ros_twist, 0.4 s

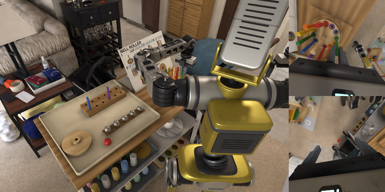R 298 -358 294, 0 0 -100, 0 100 0, 110. L 490 72 173, 0 0 -100, -57 -82 0, 11. Base. Camera -483 281 858, 74 2 -67, 3 -100 0

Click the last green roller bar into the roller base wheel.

right_twist: {linear: {x: 0.000, y: 0.000, z: 0.000}, angular: {x: 0.00, y: 0.00, z: 0.00}}
right_gripper: {position: 0.110}
left_twist: {linear: {x: -0.001, y: 0.001, z: -0.011}, angular: {x: 0.00, y: 0.00, z: 0.00}}
left_gripper: {position: 0.000}
cmd_vel: {linear: {x: 0.000, y: 0.000}, angular: {z: 0.000}}
